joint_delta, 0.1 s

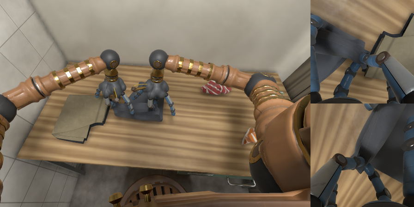R joints 50 62 -95 115 74 -95 105, 536 -125 951, -16 13 -98, 76 -62 -21, 1, tips 0 -6 175, 124 0 174, 1 14 174, -116 0 177. L joints 30 69 -95 99 72 -100 30, 611 83 942, -12 17 -98, -75 63 20, 1, tips 0 5 176, 115 0 177, 1 -16 176, -116 0 177. Torso joints 431. Base. Head -15 57. Camera 105 -19 1662, 52 -14 -84, -26 -97 0

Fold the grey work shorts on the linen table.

R493501520443531506449499t500516488i505500496m498476483r500500500 L459508509431516489473499t500482486i501500500m499528480r499500499 T499 B500500500
